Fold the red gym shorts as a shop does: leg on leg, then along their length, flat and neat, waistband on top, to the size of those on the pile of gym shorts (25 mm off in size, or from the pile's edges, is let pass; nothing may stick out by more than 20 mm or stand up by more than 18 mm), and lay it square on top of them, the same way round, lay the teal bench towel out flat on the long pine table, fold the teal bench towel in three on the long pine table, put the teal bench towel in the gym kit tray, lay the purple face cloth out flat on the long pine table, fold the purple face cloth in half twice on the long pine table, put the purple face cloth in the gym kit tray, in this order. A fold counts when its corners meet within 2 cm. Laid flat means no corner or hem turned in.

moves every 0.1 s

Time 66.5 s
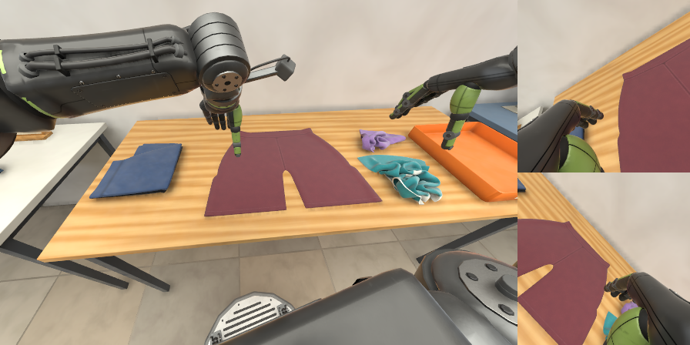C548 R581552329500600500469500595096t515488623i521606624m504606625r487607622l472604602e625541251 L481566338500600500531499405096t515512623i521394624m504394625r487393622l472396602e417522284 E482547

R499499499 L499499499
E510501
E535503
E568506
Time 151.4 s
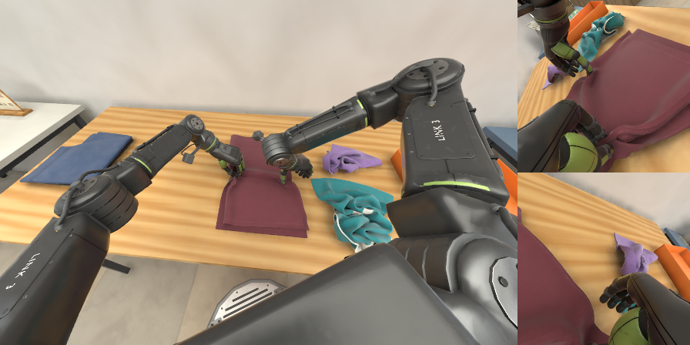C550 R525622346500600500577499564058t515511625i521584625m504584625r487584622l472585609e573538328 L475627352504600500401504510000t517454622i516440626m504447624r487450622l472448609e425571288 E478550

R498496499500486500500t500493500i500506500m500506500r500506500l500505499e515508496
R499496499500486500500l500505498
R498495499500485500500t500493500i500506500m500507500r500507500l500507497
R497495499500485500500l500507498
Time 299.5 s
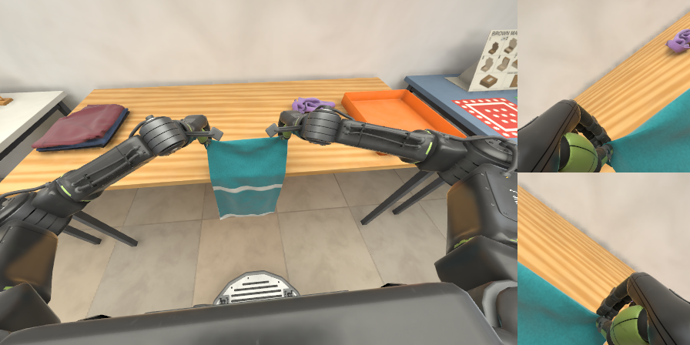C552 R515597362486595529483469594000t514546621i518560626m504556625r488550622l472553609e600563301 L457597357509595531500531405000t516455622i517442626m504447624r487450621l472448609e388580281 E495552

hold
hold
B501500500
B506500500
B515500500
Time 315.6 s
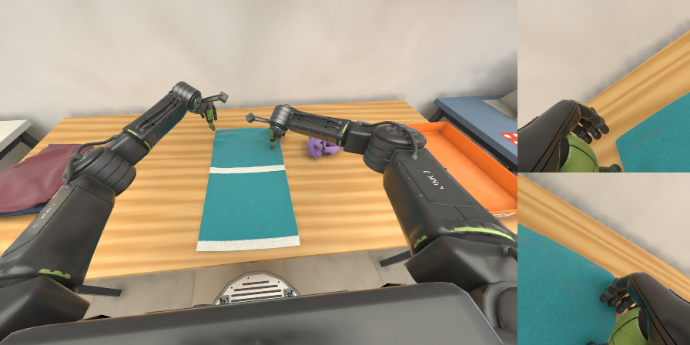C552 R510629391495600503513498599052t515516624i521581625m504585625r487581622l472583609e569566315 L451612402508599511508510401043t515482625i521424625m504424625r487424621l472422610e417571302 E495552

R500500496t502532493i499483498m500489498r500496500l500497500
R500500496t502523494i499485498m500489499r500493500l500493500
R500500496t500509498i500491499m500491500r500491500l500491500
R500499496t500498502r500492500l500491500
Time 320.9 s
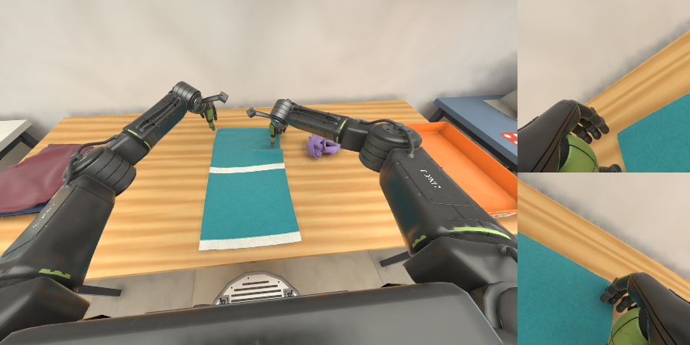C552 R511626396495600503514498599061t515510625i521582625m504589625r487583622l473585610e566566316 L451612402508599511508510401043t515482625i521424625m504424625r487424621l472422610e417571302 E495552

R502482512501498500500t502532495i500483498m500489499r500498500l500499500
R502482512502495501500t500496500i500503500m500496500r500501500l500501500
R502483513503492502500t499490501i500504501m500496501r500498500l500497500
R502483514503491502500i500507501l500498500
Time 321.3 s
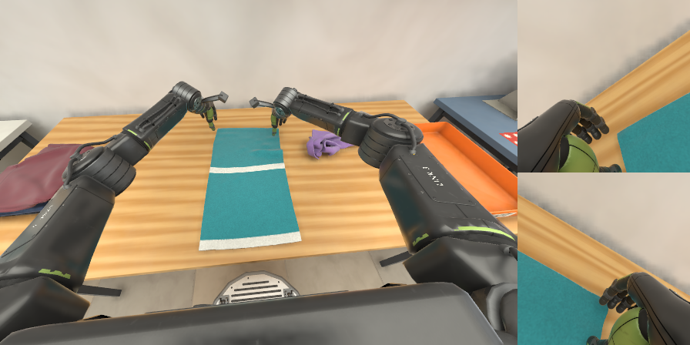C552 R511619402493600505505496600049t515516624i521580625m504582625r487582622l473583610e565563316 L451612402508599511508510401043t515482625i521424625m504424625r487424621l472422610e417571302 E495552

R502483514502490501500t500499500i500497500m500494500r500494500l499497500
R501482514502490501500t500502500l500497500e493491502
R501485511502493501500l500497500
R500492504502497501500l500497500
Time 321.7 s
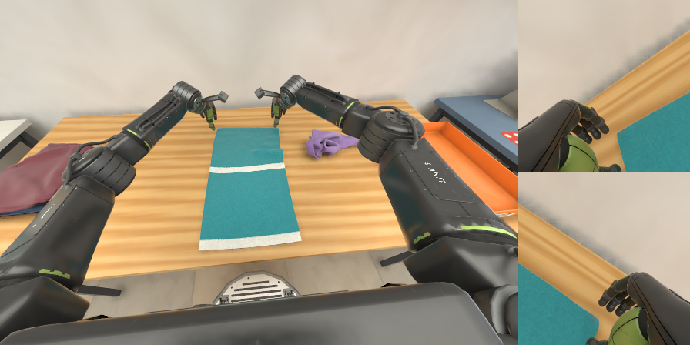C552 R512613407491599506493493600044t515517624i521576625m504576625r487577622l473580610e564560317 L451612402508599511508510401043t515482625i521424625m504424625r487424621l472422610e417571302 E495552

hold
hold
R501499499
hold
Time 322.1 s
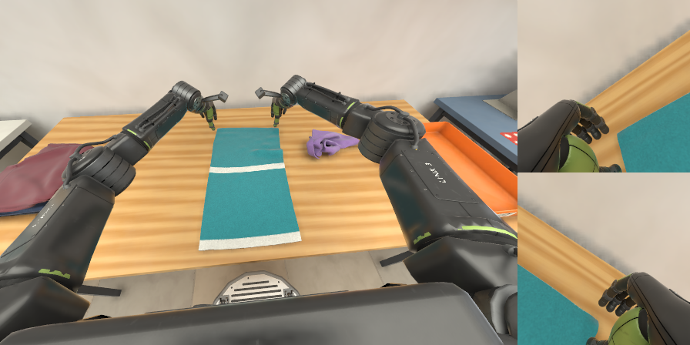C552 R512613408491599507493493599044t515517624i521576625m504576625r487577622l472579610e564560317 L451612402508599511508510401043t515482625i521424625m504424625r487424621l472422610e417571302 E495552

R500501498t500498500i500502500m500502500r500502500l500502500
R500507497499500499500
R500512496498500499500t500496500i500505500m500504500r500504500l500505500
R500514495498500499500
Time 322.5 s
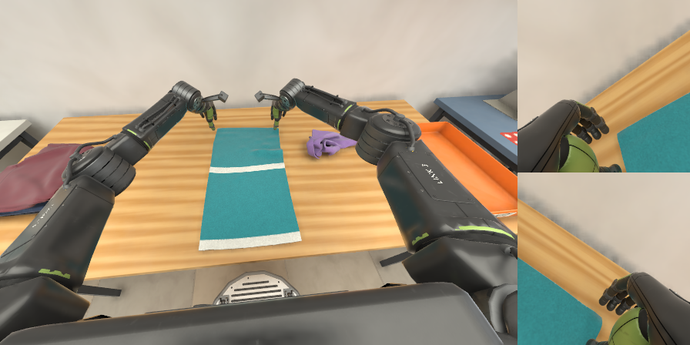C552 R512617407492600505493495600050t515515624i521579625m504579625r487580622l472582610e563561317 L451612402508599511508510401043t515482625i521424625m504424625r487424621l472422610e417571302 E495552

R501514495498500498500t500494500i500506500m500506500r500506500l501505500
R501515495498500498500m500504500r500504500
R501514494498500499500t500495500i500504500m500505500r500505500l501503500
R500514494499500499500l500502500
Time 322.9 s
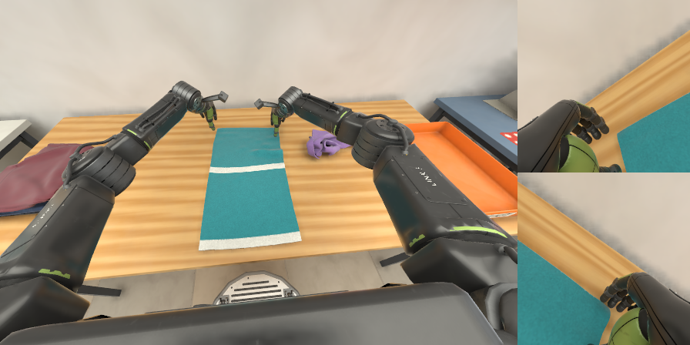C552 R512624405494600502493498600061t515509624i521584625m504585625r487585622l473587610e562564317 L451612402508599511508510401043t515482625i521424625m504424625r487424621l472422610e417571302 E495552

R500512495
R500510495
R501508495
R501506495
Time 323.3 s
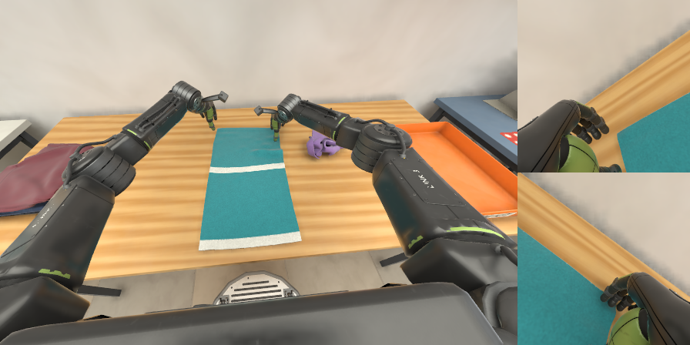C552 R512628403494600502493498600062t515508624i521585625m504586625r487586622l473588610e563567316 L451612402508599511508510401043t515482625i521424625m504424625r487424621l472422610e417571302 E495552

R500503497
R500501498
hold
hold
R500500502m500499500
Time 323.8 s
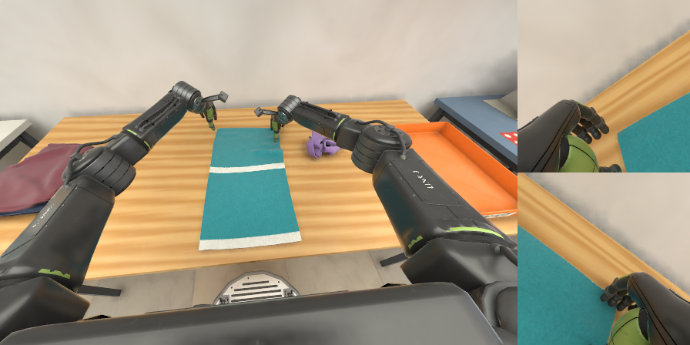C552 R512629403494600502493498600062t515508624i521585625m504586625r487586622l473588610e563567316 L451612402508599511508510401043t515482625i521424625m504424625r487424621l472422610e417571302 E495552

R500500506
R500500508
R499500507
R500500506
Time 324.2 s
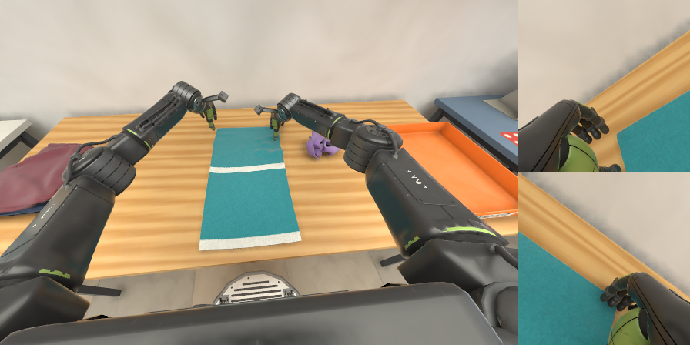C552 R512629407494600502493498600063t515507624i521585625m504585625r487586622l473588610e558568317 L451612402508599511508510401043t515482625i521424625m504424625r487424621l472422610e417571302 E495552

R500500505
R500500504t500502500m500501501
R500500504
R500500503
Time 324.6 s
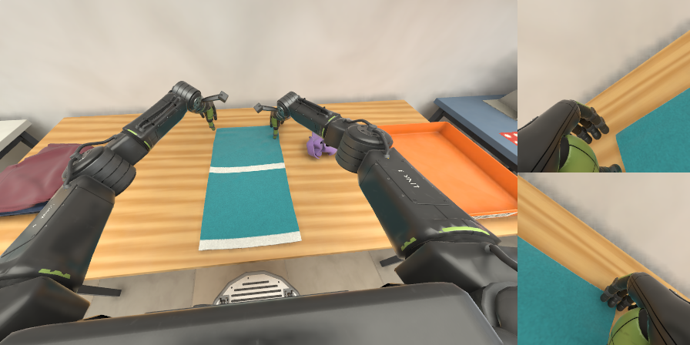C552 R512629409494600502493498600063t515507624i521585625m504585625r487586622l473588610e553568317 L451612402508599511508510401043t515482625i521424625m504424625r487424621l472422610e417571302 E495552

R500499501i500499500m501500500r500496500l500497500
R500496500t500506500i500497500m500499500r500493500l500493500
R500492500t501511500i500494500m500497500
R500488500500500500500t501516499i500492500m500495499r500496500
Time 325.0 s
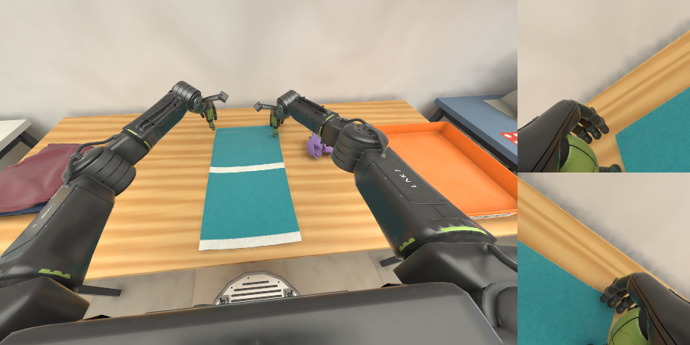C552 R512628410495600502493498600056t515512624i521582625m504584626r487580622l473581610e551567317 L451612402508599511508510401043t515482625i521424625m504424625r487424621l472422610e417571302 E495552

R500485499t501516498i500490499m500493499r500496500l500497499
R500485497501500501500t499496500i500501500m500499500r500502500l500503500
R501486497t499493501i500502501m500499501r501500500l500501500
R502487496501500501500r500501500
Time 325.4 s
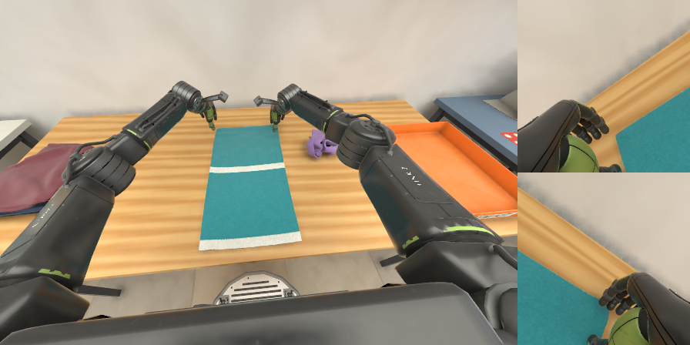C552 R512622410494600502493497600047t515518624i521578625m504580625r487580622l472582610e554565317 L451612402508599511508510401043t515482625i521424625m504424625r487424621l472422610e417571302 E495552

R500487496502500502500t500499500m499500500r500497500l500496500
R500487495t500506499i500497499m500499499e510492500
R500488494501500502500t500501500i500498500m500499500l500498500
R501492496t500504500i500496499m500498500
